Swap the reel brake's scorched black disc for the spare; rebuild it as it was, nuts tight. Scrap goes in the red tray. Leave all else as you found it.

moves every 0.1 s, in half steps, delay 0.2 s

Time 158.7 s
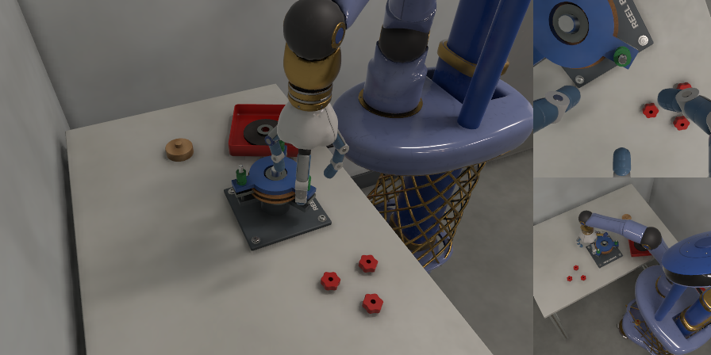C544 R519622370500600501577500436072t500452647i536521647m465520647e564542435

R531576438t500512500i495497500m504498500
R521592458t500508498i488493496m513493496
R511594478t500501500i498498500m501499500
R505586491t500504499i496497498m504498498
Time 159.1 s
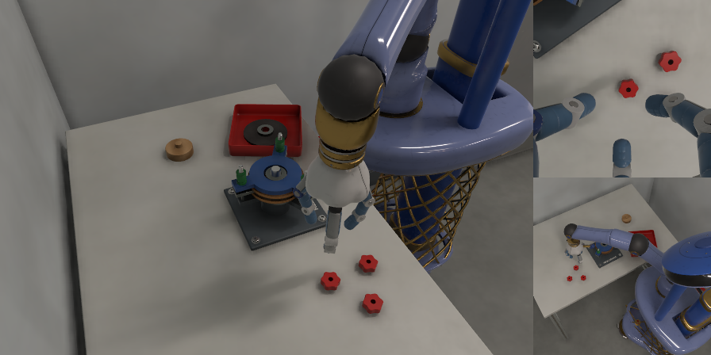C544 R527633353501600501577500436048t500466647i527516647m473515647e565551422

R501562498t500501501i504502501m495503501e503518484
R498536501i503502501
R499516502
hold
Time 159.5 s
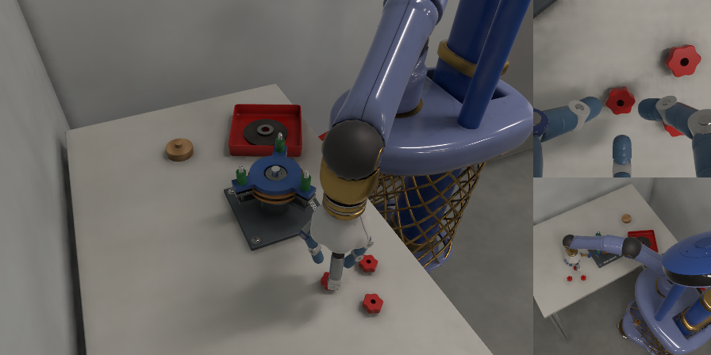C544 R529651350501600500577500436037t500471646i522512645m478512645e564558416

hold
hold
R498512501500486500500
R497524503500474500500t500503500i497499500m502499500
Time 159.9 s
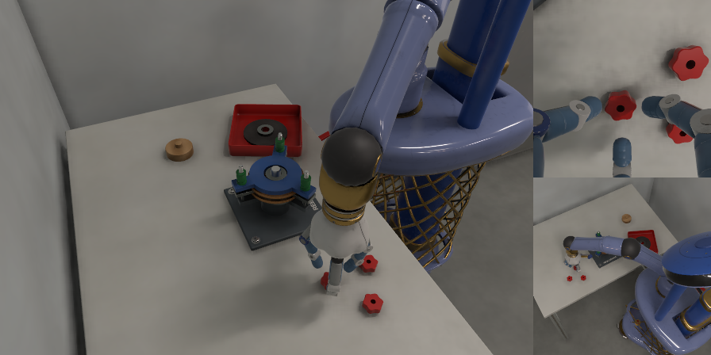C544 R529653350501600500577500436042t500471647i525514647m475514646e564558416

R498528501500480500500t500509500i493496500m506496500
R500526500500490500500t500504500i498499500m502499500
R500516500t500505498i494496497m506497498
Rt500502500i498499500m501499500
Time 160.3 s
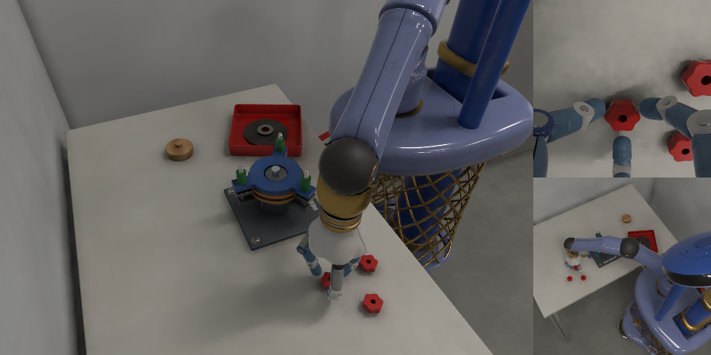C544 R529658350501600500585500447033t500476647i521512647m478513646e563560415

Rt500504501i497498501m503498501
R502498501t500502499i498499499m502499499
R502488501t500506496i491495495m509495495
R500478500t500511494i485491491m515492492
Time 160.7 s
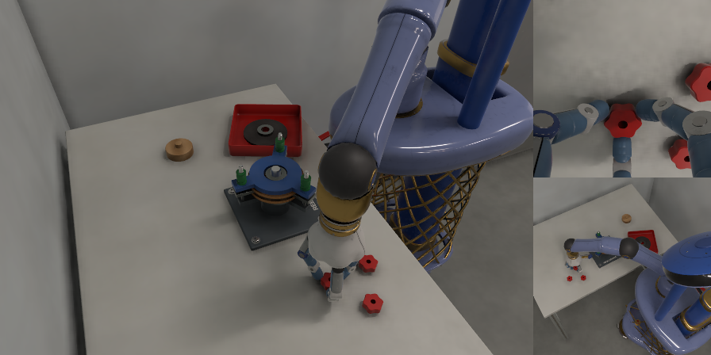C544 R529659350501600500585500448029t500478647i520511647m480512647e562561415

R498472499m514492493
R498472499
R500482500i487493494
hold
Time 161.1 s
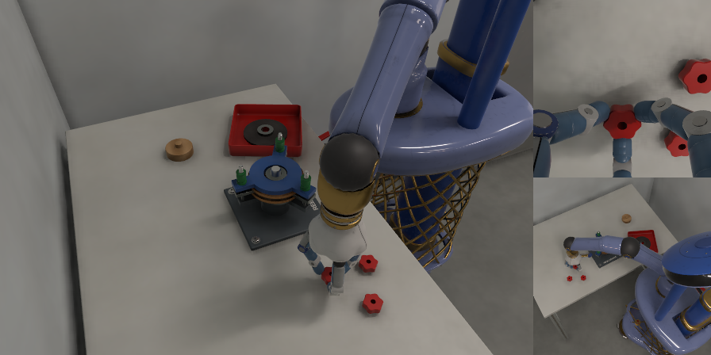C544 R529655350501600500585500448027t500479645i518510645m481511645e563559416

hold
hold
hold
R499488502500496500500
R499472502500490500500
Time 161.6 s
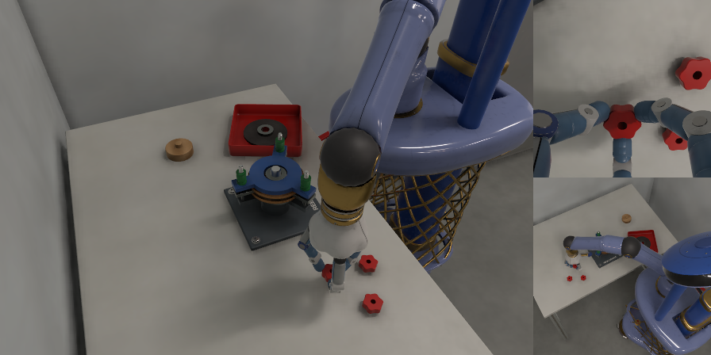C544 R529653350501600500585500448027t500479645i518510645m481511645e563558416

R499450502500480500500
R498430501500472500500
R491414510500462500500
R482408520500454500500
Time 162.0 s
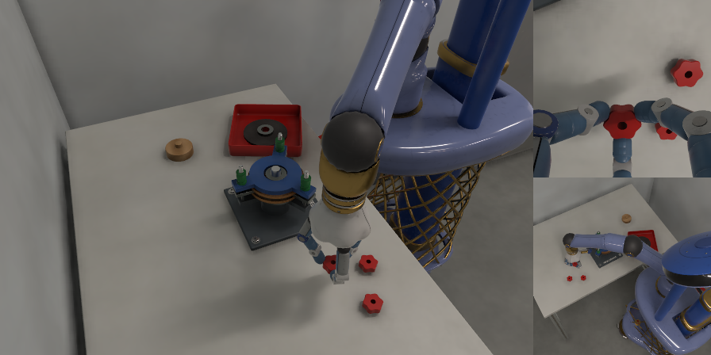C544 R529645350500600500591500458027t500479645i518510645m481511645e563556418

R466416536500450500500e492470535
R454430549500448500500
R444452560500448500500
R436470568502452501500
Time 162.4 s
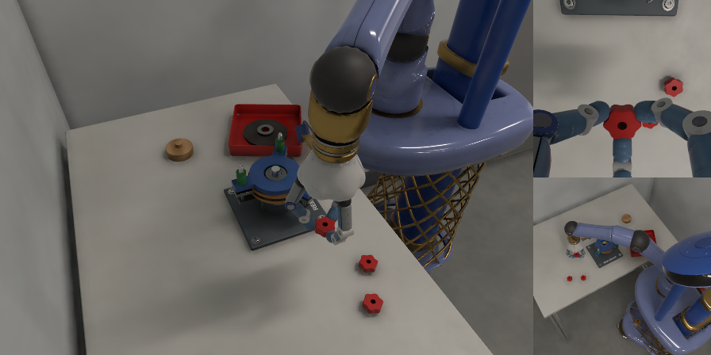C544 R523627356500600500600500492027t500479645i518510645m481511645e561549426

R430484573502456501500
R430494573502460499500
R430500573502460501500
R432502572500462500500
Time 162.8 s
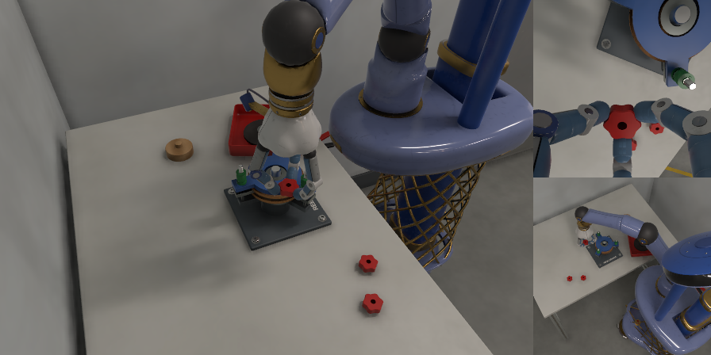C544 R509621371500600500596500527026t500479645i518510645m481511645e556544435

R439502565500466500500m512491494
R445502557500470500500
R464508537500480500500
R482512520502490501500
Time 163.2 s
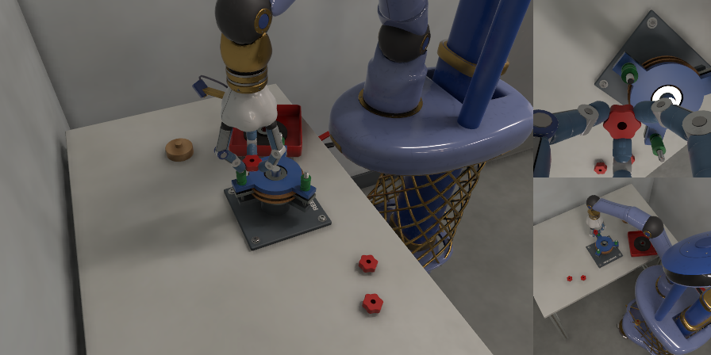C544 R494621386500600500585500552026t500479645i518510645m481511645e550542442

R494508507
hold
R500500500499500502500
hold
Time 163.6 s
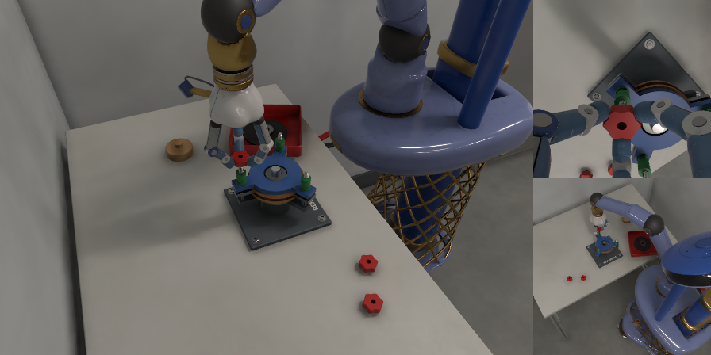C544 R490623389500600501581499558026t500479645i518510645m481510645e547543444

hold
R499504502
R499510502
R500512500
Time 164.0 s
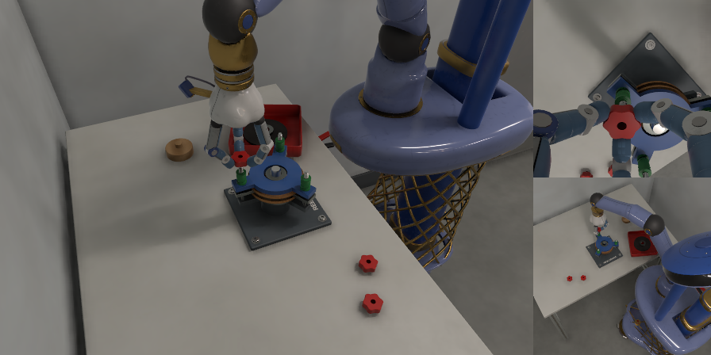C544 R490623389500600500581500558026t500479645i518510645m481510645e548542444

R500510500
hold
hold
hold
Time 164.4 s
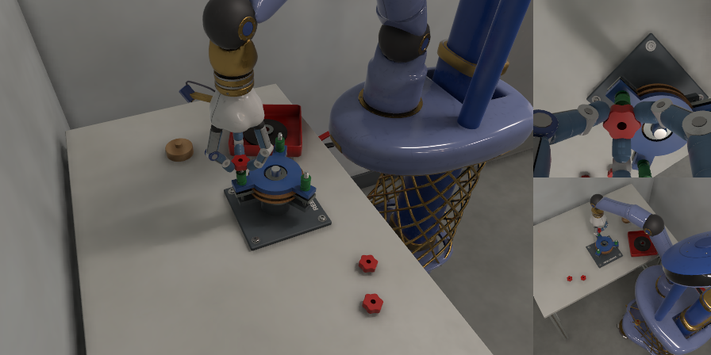C544 R490626390500600500581500558026t500479645i518510645m481510645e547543444

R500506500
R498510499500502500500
R498508499500518500500
R500502500500540500500
R500500500500572500500
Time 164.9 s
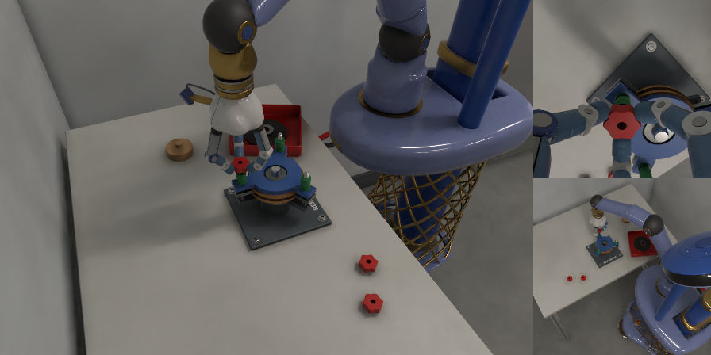C544 R490627390500600501583500556026t500479645i518511645m481511645e547543444

R500500500500598500500
R500500500500610500500e516502482
R501500498500612500500
R500500500500612500500
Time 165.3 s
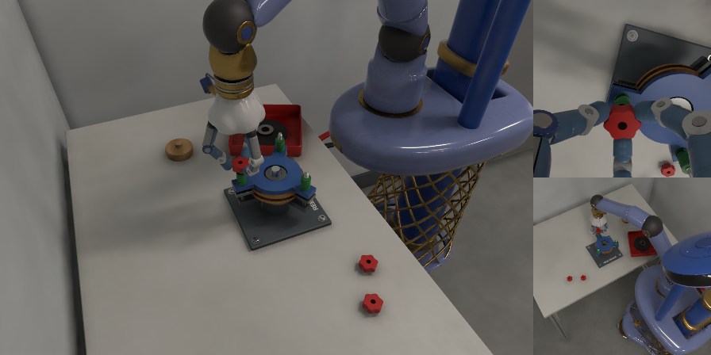C544 R490627390500600500600500500026t500479645i518510645m481511645e548543442

R500500500500612500500
R500500500500610500500
R498500499500610500500e515506479
R498500499500612500500
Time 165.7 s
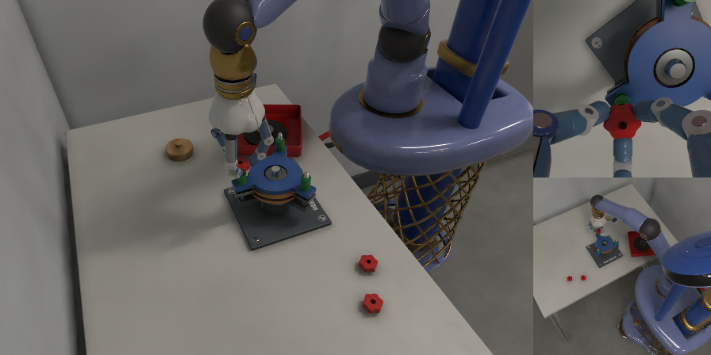C544 R490627390500600500566500425026t500479645i518510645m482511645e551544439

R498500499500612500500
R498502499500612500500
R500502500500612500500
R500500500500610500500t500511495i486495494m511490494e517510478
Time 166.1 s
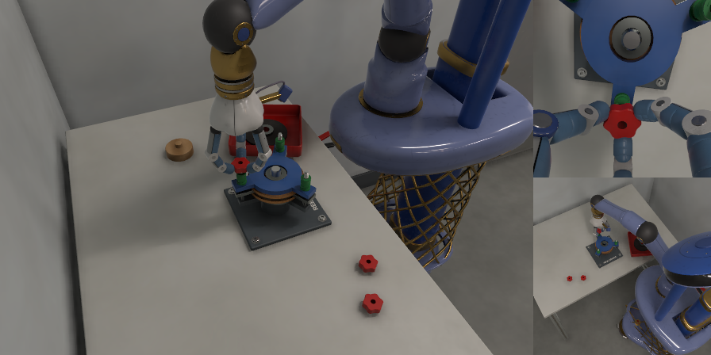C544 R490627389500600500488500401026t500479646i519509645m482511645e554545435

R498500499500610500500
R498502499500612500500
R499500502500612500500
R499500502500612500500
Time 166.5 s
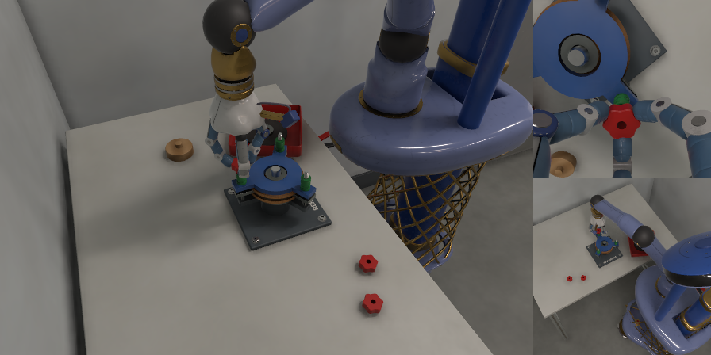C544 R490627389500600500418500443026t500479646i518509645m482511645e558546431

R500502500500612500500e518514476
R500500500500610500500
R500500500500610500500
R499500502500612500500m511489493
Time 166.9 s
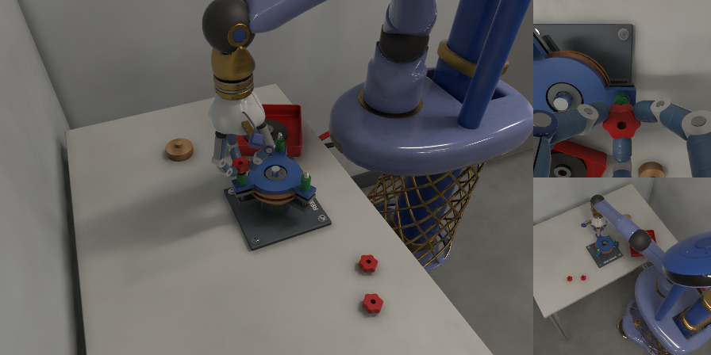C544 R490627389500600500403500525026t500479645i518510645m482511645e561549427

R500500500502612501500e517520472
R500500500502610501500
R500500500500610500500
R502500501500612500500
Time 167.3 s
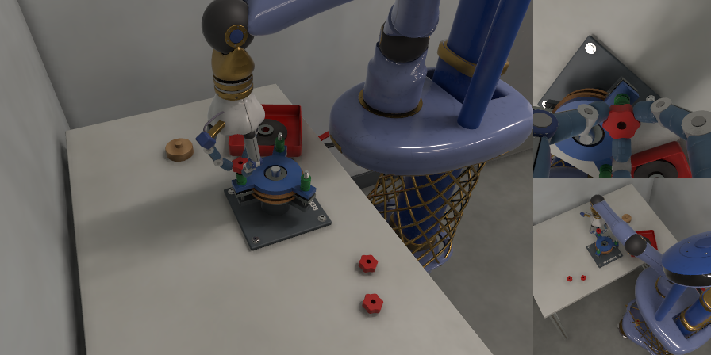C544 R490627389500600500454500589026t500479645i517510645m481510645e564552422

R502500501500608500500e516526474
R502500501500592500500
R501500498500572500500
R501500498500540500500
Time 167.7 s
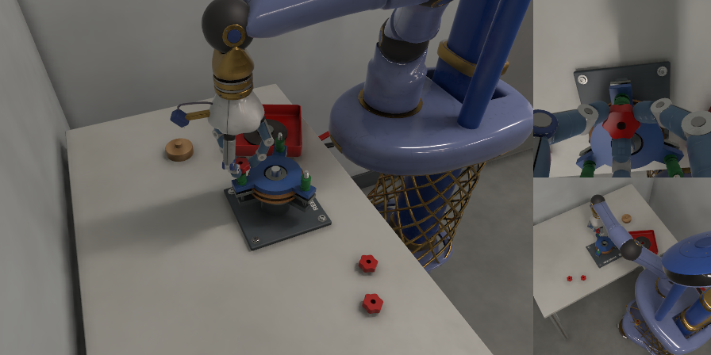C544 R490627390500600500534500594026t500479645i517510645m481510645e566557416

hold
hold
Rt500508497i491495496m509492496
Rt500503499i497498499m503497499
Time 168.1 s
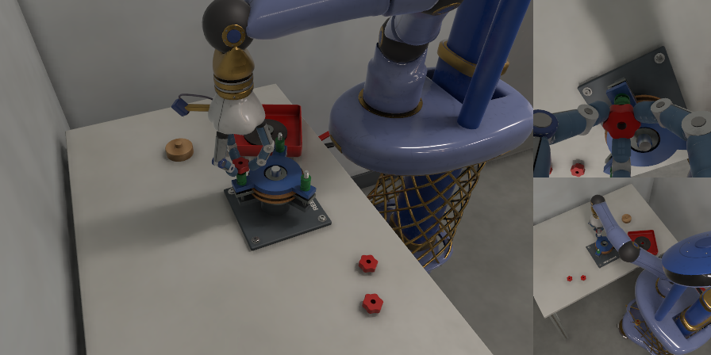C544 R490627390500600500556500583027t500479646i518510645m481510645e567559414

R500500500500500500500t500499500i501500500m499500500
R500502500500494500500t500499500i501501500m499500500
R500502500500462500500t500498500i501501500m498501500
R500500500500426500500t500498500i501501500m498501500
R500498500500402500500t500497500i502501500m497502500
R500498500500388500500m498501500e492480520
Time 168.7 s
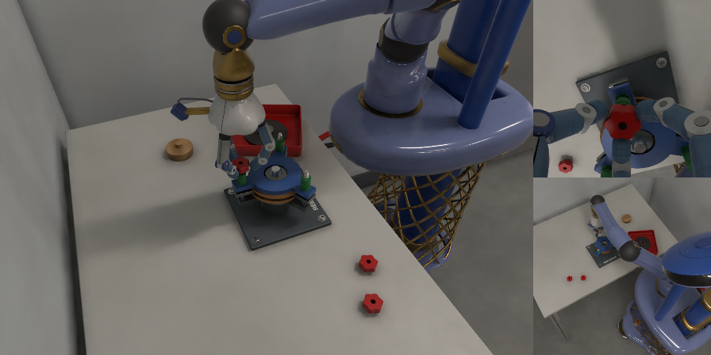C544 R490628390500600500539500592031t500476646i520512646m479511646e567558415

R500500500500384500500t500498500i503501500
R500500500500384500500t500498500i503501500m499501500
R499498502500382500500m498501501
R499498502500382500500t500498501i502501501
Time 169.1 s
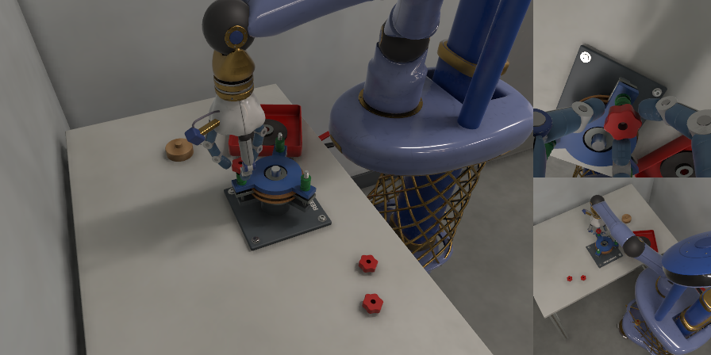C544 R490628389500600500458500591037t500473646i522513646m477513646e565554420

R500498500500384500500m499501501e489484524
R500500500498384499500
R500500500500382500500
R499498502500382500500
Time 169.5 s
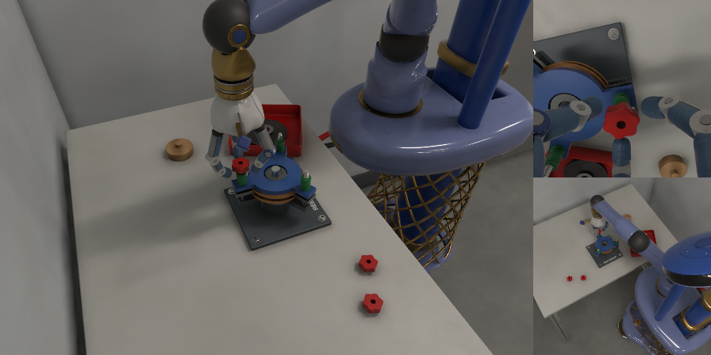C544 R490627389500600500403500524041t500471647i525514647m475514647e561550425

R500498500500382500500e487490517
R500500500500382500500
R500500500500384500500
R499498502500384500500
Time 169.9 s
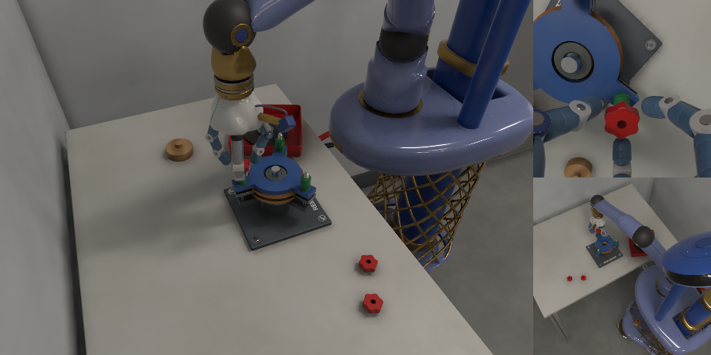C544 R490627389500600500421500439042t500471647i525514647m475514647e558547430

R502498501501382498500
R502498501501382498500e487496515
R500500500500384500500
R500500500500384500500
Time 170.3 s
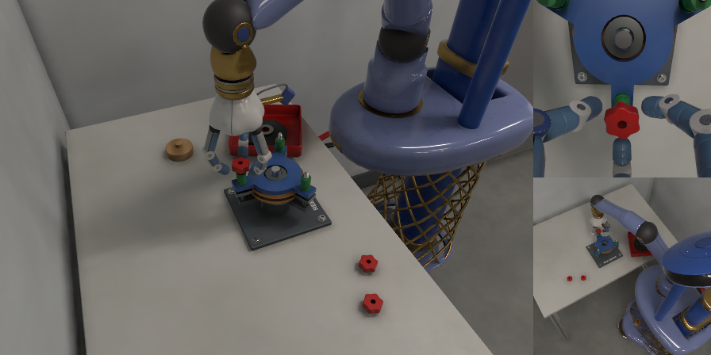C544 R490627389500600500498500400042t500471647i525514647m475514647e555545435

R500498500500382500500
R500498500500382500500
R500500500500382500500e490498514
R500500500500386500500t500503500i497498500m503498500
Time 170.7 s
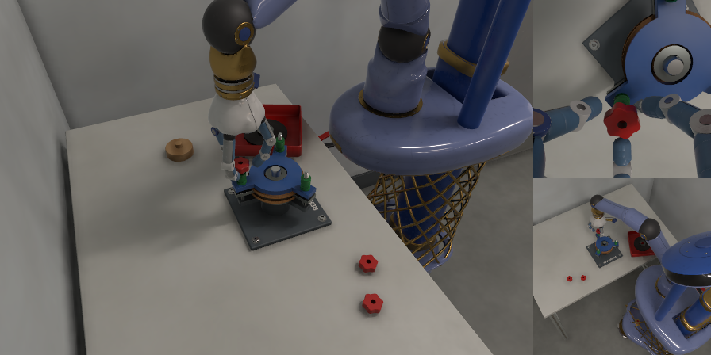C544 R490627390500600500577500436042t500471647i525514647m475514647e551544439

R500500500500396500500t500509500i495497500m505497500
R500498500498412499500t500506500
R500500500498448499500t500506500i495497500m505497500
Rt500501500i495497500m505497500
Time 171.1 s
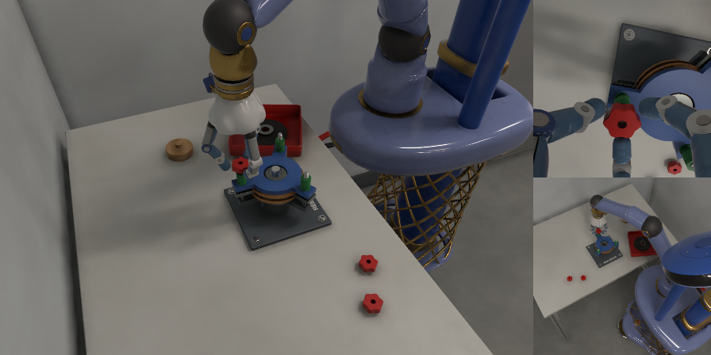C544 R490627390500600501599500513033t500477647i522512647m478512647e549543442

R500500500500498500500t500504498i496498498m504498498
R500500500500506500500t500509496i491495495m510495495
R500500500500538500500t500514494i485492492m515492492
R500498500500574500500t500514494i484491491m516491491
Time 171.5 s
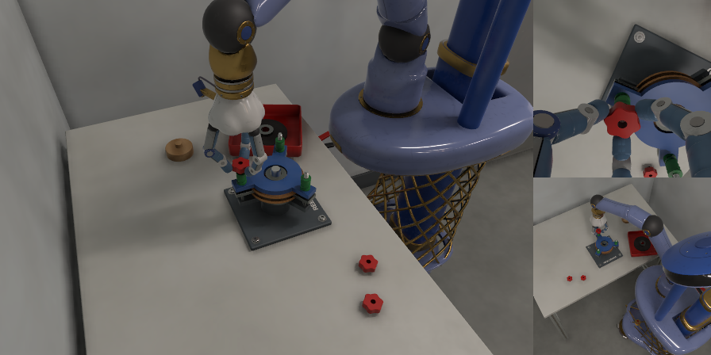C544 R490627390500600500596500527028t500478647i519511647m480511647e548543443

R502498501500598500500t500513494m515490491e516502482
R502498501500610500500
R502498501500616500500
R500498500500618500500i484493492m514490492
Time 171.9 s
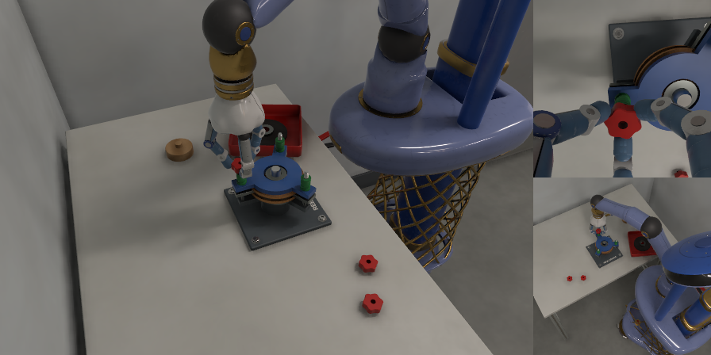C544 R490627390500600500595500469026t500480646i519510646m482511646e550543441

R500498500500618500500
R500498500500618500500e517506478
R500498500501618498500
R500498500500616500500
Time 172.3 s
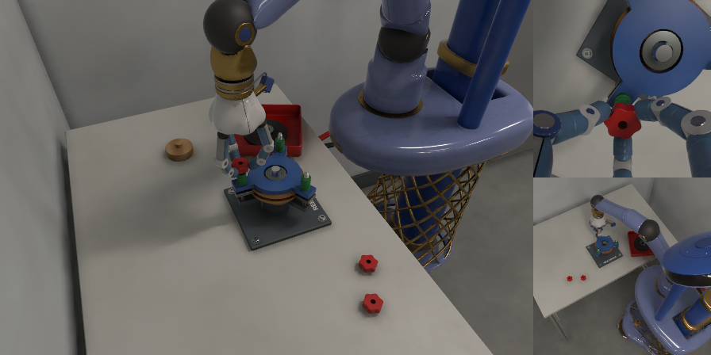C544 R490627390500600500535500406026t500480646i519510646m482511646e553544438

R500498500500616500500
R500498500500618500500
R500498500500618500500i483494492m514489492e518510476
R500498500500618500500
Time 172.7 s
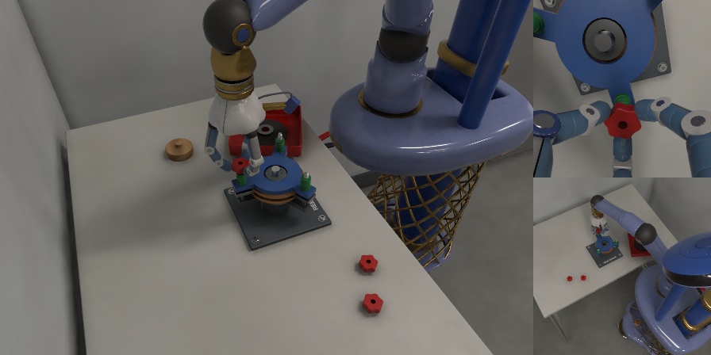C544 R490627389500600500449500414026t500480646i519510646m482511646e556545434

R498498499500618500500
R498498499500618500500
R500498500499616502500
R500498500499616502500e518514474
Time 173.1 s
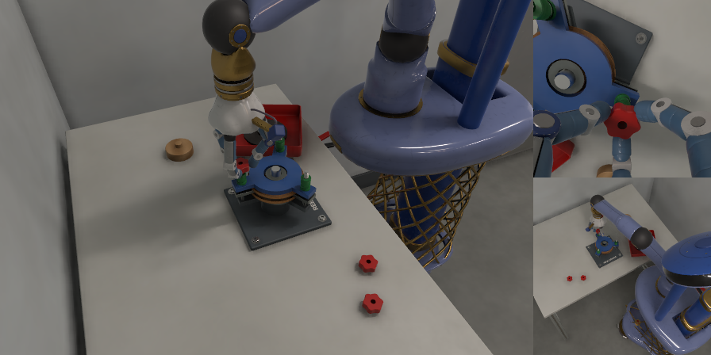C544 R490628389500600500401500486026t500479646i518510646m481510646e559548429

R500498500500618500500
R500498500500618500500i485492493
R499498502500618500500
R499500502500618500500e515524471
